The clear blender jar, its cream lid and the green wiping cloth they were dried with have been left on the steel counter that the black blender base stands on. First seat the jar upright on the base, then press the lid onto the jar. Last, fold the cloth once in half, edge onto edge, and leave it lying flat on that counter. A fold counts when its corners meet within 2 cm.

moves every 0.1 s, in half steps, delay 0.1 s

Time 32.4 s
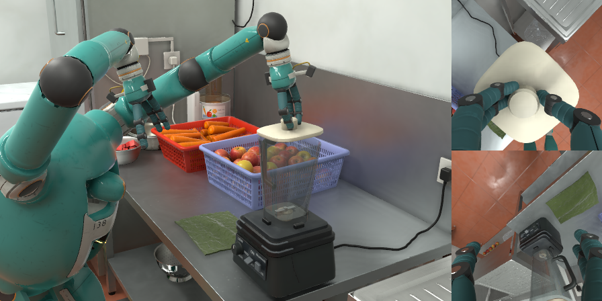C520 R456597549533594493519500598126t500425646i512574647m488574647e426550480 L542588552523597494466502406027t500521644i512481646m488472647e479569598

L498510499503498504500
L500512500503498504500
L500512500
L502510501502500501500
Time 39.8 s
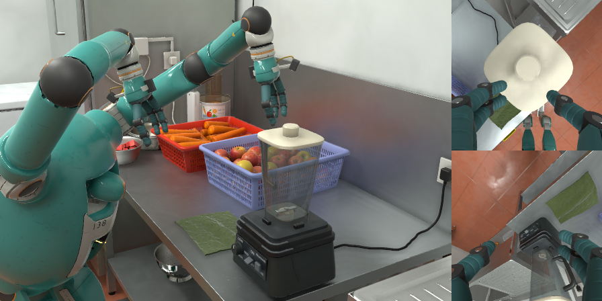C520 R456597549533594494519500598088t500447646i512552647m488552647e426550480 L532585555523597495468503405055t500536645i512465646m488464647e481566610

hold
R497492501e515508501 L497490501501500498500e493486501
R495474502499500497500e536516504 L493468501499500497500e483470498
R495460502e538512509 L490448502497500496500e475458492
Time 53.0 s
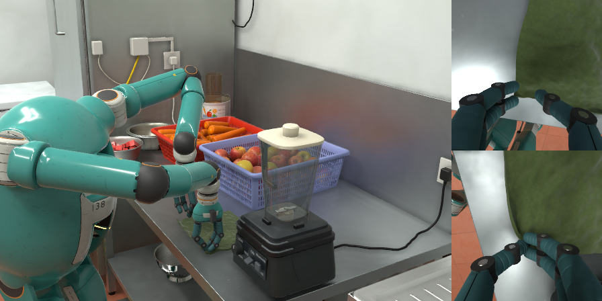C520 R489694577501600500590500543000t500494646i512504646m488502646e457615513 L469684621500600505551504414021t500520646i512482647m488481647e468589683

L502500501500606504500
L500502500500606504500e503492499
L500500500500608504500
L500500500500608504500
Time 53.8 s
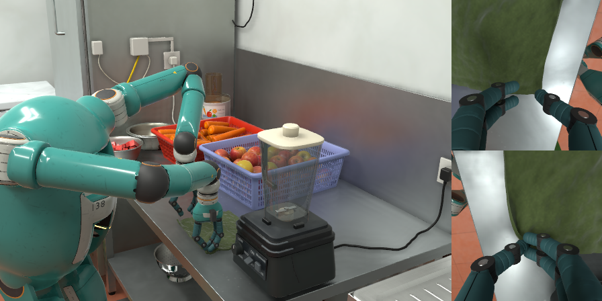C520 R489694577501600500590499543000t500494646i512503646m488502646e457615513 L469684621500600504412502453021t500520646i512482647m488481647e469586681

L502500501501548503500
L503500499500528500500e503494493
L500500500
hold
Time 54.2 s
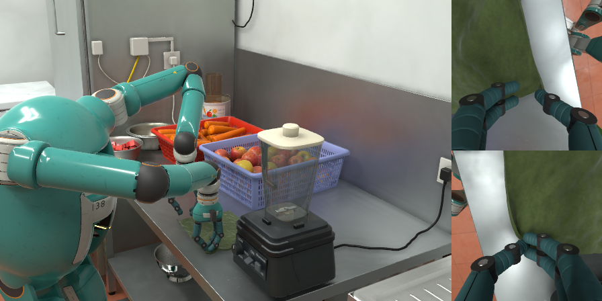C520 R489694577501600500590500543000t500494646i512503646m488502646e457615513 L469685621500600504401500489021t500520646i512482647m488481647e469585680

hold
hold
L498502499500498500500
L495506496500494500500
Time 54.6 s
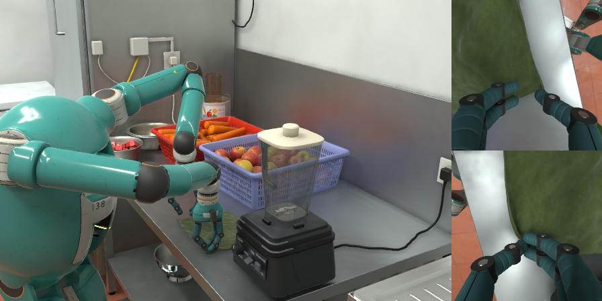C520 R489694577501600500590500543000t500494646i512503646m488502646e457615513 L469685621500600504401500489021t500520646i512482647m488481647e469585680

L488512492500488500500
L485514490502484501500
L485516490502482501500
L486516493500482500500
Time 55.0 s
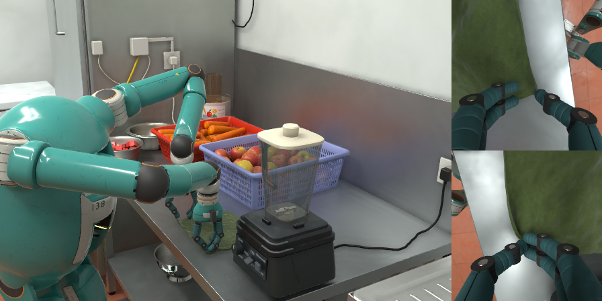C520 R489694577501600500590500543000t500494646i512503646m488502646e457615513 L467687620499600505402500480021t500520646i512482647m488481647e471587678

L491516496500490500500
L495516497
L498510499
hold
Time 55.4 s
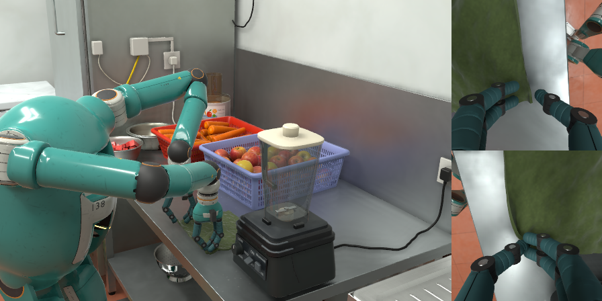C520 R489694577501600500590500543000t500494646i512503646m488502646e457615513 L465691619499600505404500474021t500520646i512482647m488481647e473590676

hold
L500502500
L500504500
hold
L500504500
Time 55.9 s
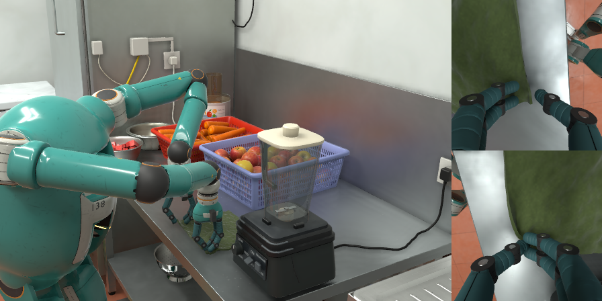C520 R489694577501600500590500543000t500494646i512503646m488502646e457615513 L465691619499600505404500474021t500520646i512482647m488481647e474590676

L500504500
L502504501
hold
L500502500
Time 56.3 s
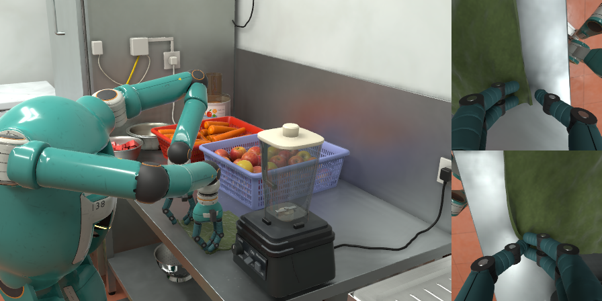C520 R489694577501600500590500543000t500494646i512503646m488502646e457615513 L465692619499600505404500474021t500520646i512482647m488481647e474591676

hold
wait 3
L500502500
L500504500
L502504501
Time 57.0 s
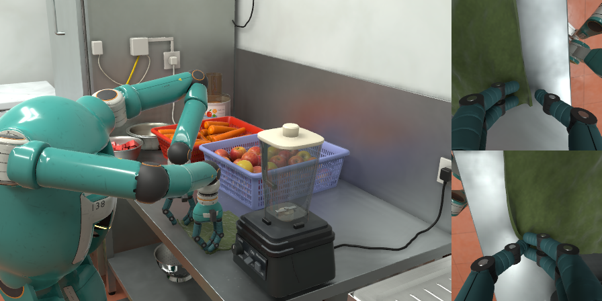C520 R489694577501600500590500543000t500494646i512503646m488502646e457615513 L465692619499600505404500474021t500520646i512482647m488481647e474591676

L502504501
hold
hold
Lt500495500i500504500m500504500
L502500501m500505500
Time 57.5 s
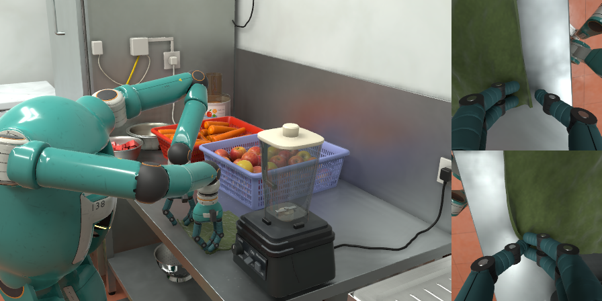C520 R489694577501600500590499543000t500494646i512503646m488502646e457615513 L465693619499600505404500474021t500520646i512482646m488482647e474591676

L505502503t500494500i500505500m500505500
L508502502t500494500i500504500m500505500
L506502501t500494500i500504500m500505500
L506502501t500494500i500504501
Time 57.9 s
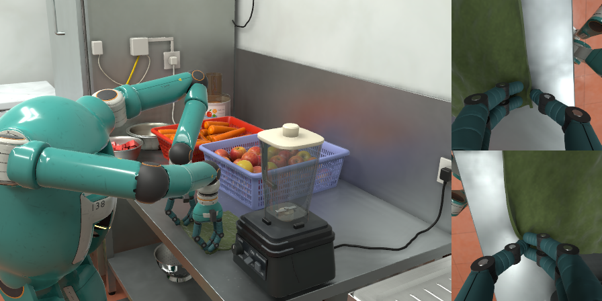C520 R489694577501600500590500543000t500494646i512503646m488502646e457615513 L466693619499600505404500473007t500512646i512488646m488488646e474591676

L505502503t500494500i500504501m500505500
L505504503t500494499i500504500m500505500
L505504503t500494500i500505500m500505500
Lt500494499i500505500m500505500
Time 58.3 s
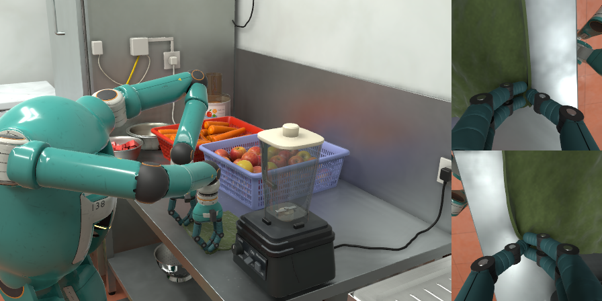C520 R489694577501600500590499543000t500494646i512503646m488502646e457615513 L467693619499600505404500474000t500507646i512492646m488492647e474591677

L504504502t500499499m500506500
Li500501500m500507500
Lt500490496i500505498m500505497
L500504500t500478490i500512494m500512493
